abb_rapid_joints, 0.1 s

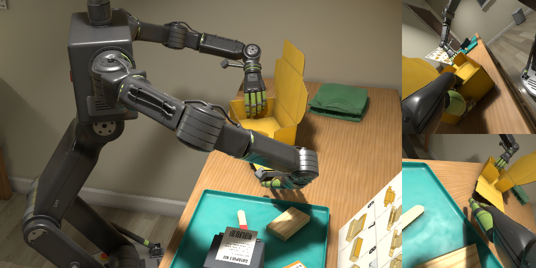R joints 90 59 -123 73 -39 57 82, 464 -362 843, 0 -5 -100, 6 100 -5, 28, tips 56 104 74, 26 140 101, 4 154 102, -18 145 97, -40 123 85. L joints 62 39 -72 62 127 -74 -97, 507 156 869, 0 -32 -95, 23 92 -31, 3, tips 16 -37 124, 23 -57 126, 4 -54 125, -12 -52 120, -27 -52 109. Torso joints 444. Base. Camera 66 -1422 1732, 14 85 -50, 98 -17 -2
T_ROB_R: MoveAbsJ [90.4,58.9,-122.9,72.5,-38.9,57.2,82.1], vmax, fine, tool0;
T_ROB_R: g_MoveTo 28.3;
T_ROB_R: Set_thumb [55.8,103.7,74.4];
T_ROB_R: Set_index [26.3,140.4,100.8];
T_ROB_R: Set_middle [4.4,153.6,102.0];
T_ROB_R: Set_ring [-18.1,145.2,97.5];
T_ROB_R: Set_little [-39.8,122.8,85.1];
T_ROB_L: MoveAbsJ [61.8,38.6,-72.4,62.5,127.4,-73.8,-97.1], vmax, fine, tool0;
T_ROB_L: g_MoveTo 3.5;
T_ROB_L: Set_thumb [16.4,-37.4,123.7];
T_ROB_L: Set_index [23.3,-57.4,125.8];
T_ROB_L: Set_middle [4.3,-54.4,125.1];
T_ROB_L: Set_ring [-12.4,-52.0,120.1];
T_ROB_L: Set_little [-26.7,-52.1,108.7];
Set_torso [443.5];
Set_base [0.0,0.0,0.0];

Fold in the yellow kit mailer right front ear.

T_ROB_R: MoveAbsJ [89.2,56.0,-121.8,70.0,-37.8,58.3,81.4], vmax, fine, tool0;
T_ROB_R: Set_thumb [54.9,103.9,74.3];
T_ROB_R: Set_index [26.6,143.3,97.0];
T_ROB_R: Set_middle [4.3,152.9,101.7];
T_ROB_R: Set_ring [-18.1,145.1,97.5];
T_ROB_R: Set_little [-40.0,123.2,84.7];
T_ROB_L: MoveAbsJ [61.3,38.3,-72.3,61.8,127.5,-73.7,-97.8], vmax, fine, tool0;
T_ROB_L: g_MoveTo 0.0;
T_ROB_L: Set_thumb [13.5,-60.6,114.2];
T_ROB_L: Set_index [20.1,-38.9,117.8];
T_ROB_L: Set_middle [4.7,-46.8,121.2];
T_ROB_L: Set_ring [-11.5,-46.6,117.3];
T_ROB_L: Set_little [-25.5,-51.2,109.0];
